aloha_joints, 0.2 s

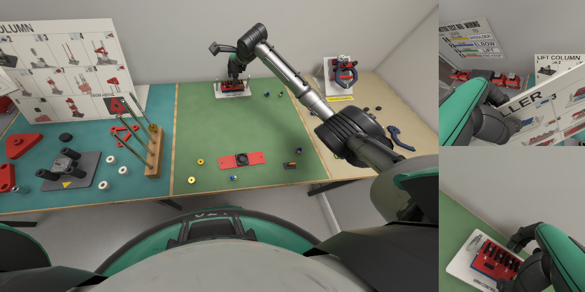R joints 57 23 -45 79 28 -75 35, 643 -123 913, 0 0 -100, 100 2 0, 51, tips 15 14 124, 24 79 125, 6 80 126, -10 40 66, -22 39 59. L joints 125 80 -55 65 66 -115 17, 344 626 1323, 7 -27 -96, -79 -60 11, 0, tips 15 -35 124, 21 -47 125, 5 -48 123, -12 -47 122, -28 -49 109. Torso joints 276. Base. Head -6 56. Camera 109 -7 1312, 48 -6 -87, -10 -99 1
[2.176, 1.394, -0.954, 1.133, 1.150, -2.014, 0.303, 0.00, 0.015, -0.035, 0.124, 0.021, -0.047, 0.125, 0.005, -0.048, 0.123, -0.012, -0.047, 0.122, -0.028, -0.049, 0.109, 0.990, 0.395, -0.790, 1.383, 0.483, -1.301, 0.613, 0.53, 0.015, 0.014, 0.124, 0.024, 0.079, 0.125, 0.006, 0.080, 0.126, -0.010, 0.040, 0.066, -0.022, 0.039, 0.059, 0.276, 0.000, 0.000, 0.000, -0.101, 0.971]

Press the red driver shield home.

[2.178, 1.392, -0.953, 1.132, 1.148, -2.016, 0.303, 0.00, 0.017, -0.056, 0.116, 0.019, -0.028, 0.114, 0.005, -0.044, 0.121, -0.012, -0.045, 0.121, -0.027, -0.050, 0.109, 0.978, 0.405, -0.789, 1.409, 0.481, -1.310, 0.622, 0.32, 0.015, 0.024, 0.124, 0.024, 0.067, 0.125, 0.006, 0.068, 0.126, -0.010, 0.040, 0.065, -0.021, 0.039, 0.059, 0.276, 0.000, 0.000, 0.000, -0.101, 0.970]
